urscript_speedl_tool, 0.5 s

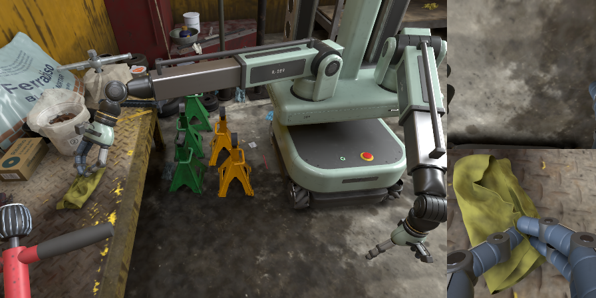R -420 551 518, -39 67 -63, -88 -9 46, 0, tips 0 -7 144, 12 4 143, -12 14 148. L 499 828 389, 0 100 0, -100 0 -8, 126, tips 0 75 145, 12 -74 147, -12 -74 147. Camera 1024, -3 68 73, 100 4 0

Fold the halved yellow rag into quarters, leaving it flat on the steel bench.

speedl(in_tool([-0.007, -0.003, 0.000, -0.08, -0.03, -0.38]), a=5) # right
rq_move(254) # right
set_thumb([0.000, 0.000, 0.000]) # right
set_index([0.000, 0.000, 0.000]) # right
set_middle([0.000, 0.000, 0.000]) # right
speedl(in_tool([0.000, 0.000, 0.000, 0.00, 0.00, 0.00]), a=5) # left
rq_move(0) # left
set_thumb([0.000, 0.000, 0.000]) # left
set_index([0.000, 0.000, 0.000]) # left
set_middle([0.000, 0.000, 0.000]) # left
